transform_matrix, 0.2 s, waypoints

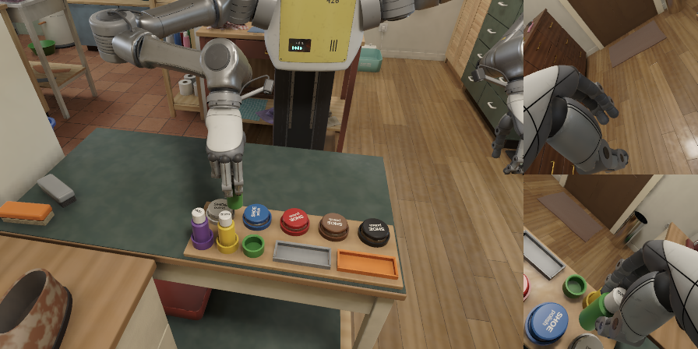R 676 -204 936, 1 0 -100, 100 2 1, 26, tips 15 30 134, 26 72 135, 7 73 135, -11 46 60. L 565 401 922, 0 0 -100, -100 -9 0, 42, tips 14 -21 135, 25 -80 135, 7 -80 135, -12 -81 131. Base. Camera 1193 -137 1376, -78 -2 -63, -2 100 0
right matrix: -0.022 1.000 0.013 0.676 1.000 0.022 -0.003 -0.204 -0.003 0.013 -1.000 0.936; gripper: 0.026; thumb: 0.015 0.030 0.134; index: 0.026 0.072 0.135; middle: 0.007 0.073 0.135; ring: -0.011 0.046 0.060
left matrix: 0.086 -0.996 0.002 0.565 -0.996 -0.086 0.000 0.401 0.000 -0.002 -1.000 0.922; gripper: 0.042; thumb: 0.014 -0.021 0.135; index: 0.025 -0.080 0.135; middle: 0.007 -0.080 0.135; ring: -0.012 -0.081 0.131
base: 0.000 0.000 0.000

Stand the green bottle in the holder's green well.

right matrix: 0.034 0.999 0.017 0.690 0.999 -0.034 -0.001 -0.177 0.000 0.017 -1.000 0.934; gripper: 0.012; thumb: 0.016 0.047 0.129; index: 0.024 0.064 0.133; middle: 0.007 0.064 0.132; ring: -0.011 0.045 0.061
left matrix: 0.086 -0.996 0.002 0.565 -0.996 -0.086 0.002 0.401 -0.002 -0.003 -1.000 0.922; gripper: 0.043; thumb: 0.013 -0.021 0.134
base: 0.001 0.000 0.000
